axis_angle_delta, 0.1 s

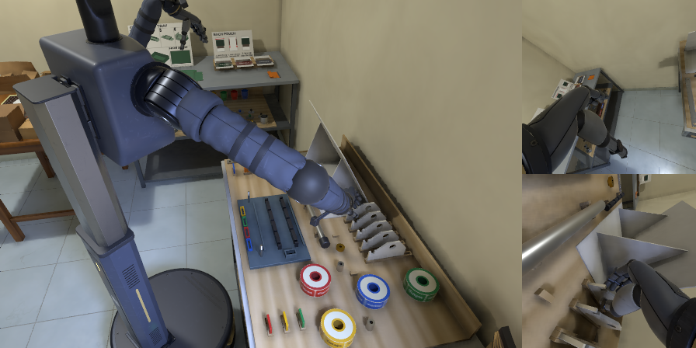R 529 -490 64, 51 -40 -76, 62 79 0, 21, tips 15 29 125, 21 65 125, 4 65 125, -12 65 122, -28 68 109. L 528 295 481, 0 0 -100, -100 0 0, 96, tips 15 12 123, 21 -106 124, 4 -106 125, -13 -107 122, -28 -104 102. Base. Camera -305 -808 891, 58 53 -62, 67 -75 -1

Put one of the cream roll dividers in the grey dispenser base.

right position: 0.3 -0.1 -0.4; gripper: 2.1; thumb: 0.0 0.0 0.0; middle: 0.0 0.0 0.1; ring: 0.0 0.0 0.0; little: 0.0 0.0 0.0
left position: 0.0 0.0 0.0
base: 0.0 0.0 0.0
